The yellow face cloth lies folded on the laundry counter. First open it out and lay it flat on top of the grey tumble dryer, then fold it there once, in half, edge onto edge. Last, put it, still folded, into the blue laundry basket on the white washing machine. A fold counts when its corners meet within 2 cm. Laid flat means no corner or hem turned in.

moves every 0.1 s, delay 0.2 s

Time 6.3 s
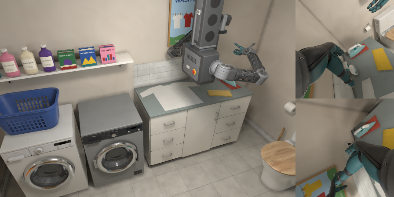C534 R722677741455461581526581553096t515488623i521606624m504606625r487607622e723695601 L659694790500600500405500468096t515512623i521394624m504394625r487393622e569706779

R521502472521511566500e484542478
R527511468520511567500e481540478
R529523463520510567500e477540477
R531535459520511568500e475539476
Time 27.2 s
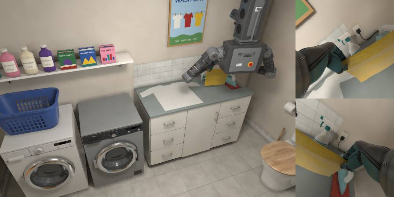C534 R731758778498598517491483598002t516536625i522552626m504553626r488547622e819740719 L678757773498598517508518402004t515461622i520442625m504442624r487443622e603740699

R500500500 Lr500502500
Lt501491497
hold
Lm500502499
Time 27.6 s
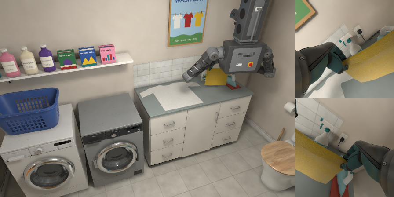C534 R730757778498599517491483598002t516536625i522552626m504553626r488547622e818740719 L678757773498598517509518402004t515461623i521442625m504442624r487443622e603740699

Lt501490497
hold
Li500507498r501502499
B500501500
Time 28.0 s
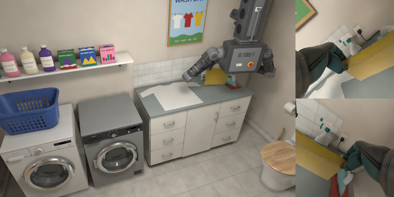C534 R730757778498598517491483598002t516536625i522552626m504553626r488547622e818740719 L678757773498598517509518402004t515461623i521442625m504442624r487444623e603740699

Lr500503499 B500504500
Li499508497m500503499 B498507501
B497512501
B496516502
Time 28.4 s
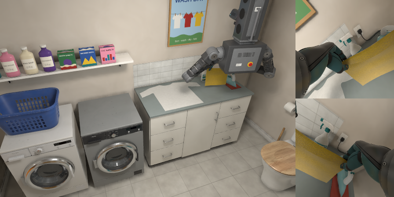C534 R729757778498598517491483598002t516536625i522552626m504553626r488547622e817740719 L676757773498598518509518402004t515461623i521442625m504442624r487444622e602740699

B495521502
B494525503
B493529503
B492532503
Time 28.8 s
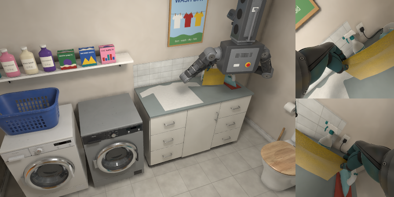C534 R722757775498599517490483598002t516536625i522552626m504553626r488547622e811740717 L669757770498598517509517402004t515461623i521442625m504443624r487444622e596740697

B492536503
B491540504
B490544505
B489547505
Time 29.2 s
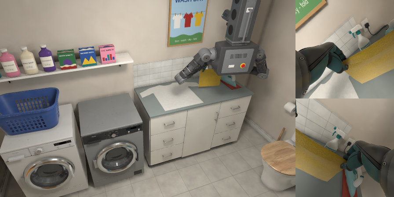C534 R705757770498598517489483598002t516536625i522552626m504553626r488547622e794740713 L652757765498598517510518402004t515461623i521442625m504443624r487444622e579740690

B489551505
L500500499 B489554505
B488557506
B487560506
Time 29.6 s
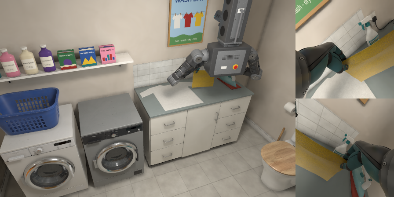C534 R683757764498598517488483598002t516536625i522552626m504553626r488547622e773740708 L630757757497598517512518402004t515461623i521442625m504443624r487444622e558740681

B487563507
B487565507
B487567507
B487569507
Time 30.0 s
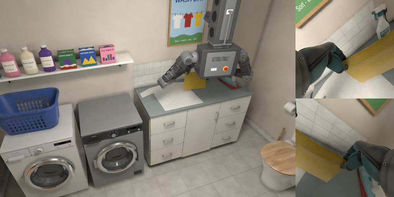C534 R660757756497598517486483598002t516536625i522552626m504553626r488547622e754740703 L607757749497598517513517402004t515461623i521442625m504443624r487444622e540740673

B487572507
B487573507
B487575508
B487576508
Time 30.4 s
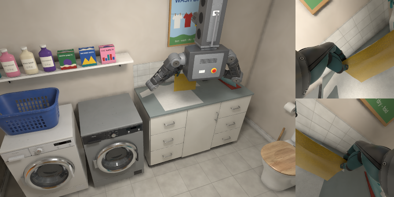C534 R625757746497598517484483597002t516536625i522552626m504553626r488547622e717740693 L573757737497598517516518403004t515461623i521442625m504443624r487444622e504740658

B488577508
B488577508
B488577508
B489578508
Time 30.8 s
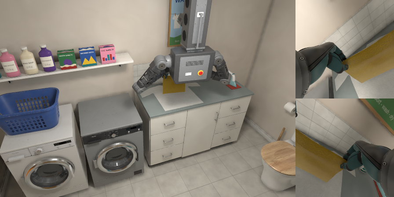C534 R592757736497598517482483597001t516536625i522552626m504553626r488547622e685740685 L540757726496598517518518403004t515461623i521442625m504443624r487444622e473740645

B490578508
B490577508
B490576507
B491576507
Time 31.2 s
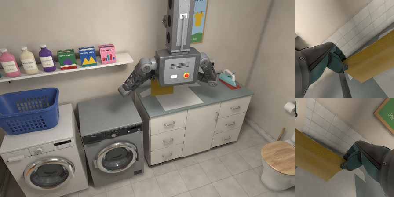C534 R563757726496598517480483596001t516536625i522552626m504553626r488547622e661740679 L511757716496598517520518404004t515461623i521442625m504443624r487444622e449740635

B491575507
B492574508
B493572508
B493570507
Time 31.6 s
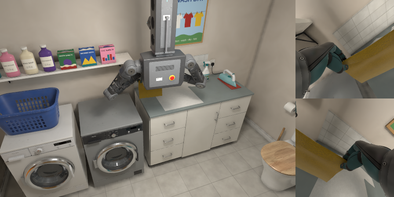C534 R531757716496598517478483596001t516536625i522552626m504553626r488547622e630740671 L479757704496598517522518404004t515461623i521442625m504443624r487444622e419740622

B493568506
B494566506
B495563507
B496560507
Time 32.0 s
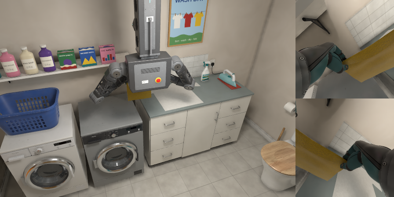C534 R501757707496598517476483595001t516536625i522552626m504553626r488547622e600740663 L450757694495598517524517404004t515461623i521442625m504443624r487444622e391740611

B496558506
B496555505
B496551505
B497548505
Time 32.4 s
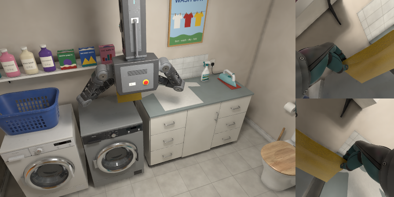C534 R472757698495599517474483595001t516536625i522552626m504553626r488547622e569740655 L421757684495598517526517405004t514461623i521442625m504443624r487444622e361740598

B498544504
B498541504
B498536504
B498532503
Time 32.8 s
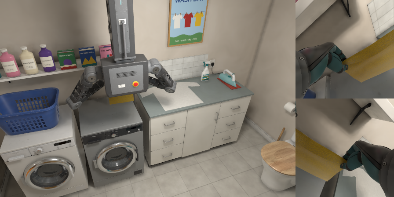C534 R455757692495598517473483595001t516536625i522552626m504553626r488547622e555740652 L404757678495598517527518405004t514461623i521442625m504443624r487444622e347740592

B499528503
B499525502
B499521502
B499516502
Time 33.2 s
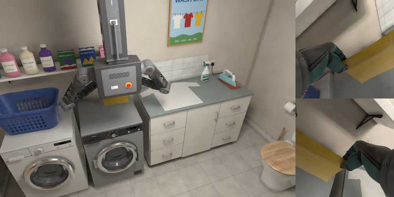C534 R440757688495598517472483594001t516536625i522552626m504553626r488547622e538740647 L390757673495598517528518406004t514461623i521442625m504443624r487444622e331740585

B500511502
B500506501
hold
hold
